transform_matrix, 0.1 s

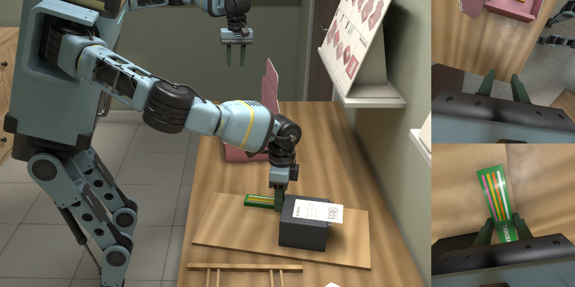R 562 -374 24, 0 0 -100, 29 96 0, 44. L 500 258 208, -3 0 -100, -100 -2 3, 36. Base. Camera 344 -1471 770, 4 89 -46, 100 -5 -1
right matrix: -0.958 0.288 0.002 0.562 0.288 0.958 -0.002 -0.374 -0.003 -0.001 -1.000 0.024; gripper: 0.044
left matrix: 0.018 -0.999 -0.030 0.500 -1.000 -0.018 0.001 0.258 -0.002 0.030 -1.000 0.208; gripper: 0.036
base: 0.000 0.000 0.000

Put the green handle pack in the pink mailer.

right matrix: -0.958 0.287 0.003 0.562 0.287 0.958 -0.002 -0.375 -0.003 -0.001 -1.000 0.024; gripper: 0.035
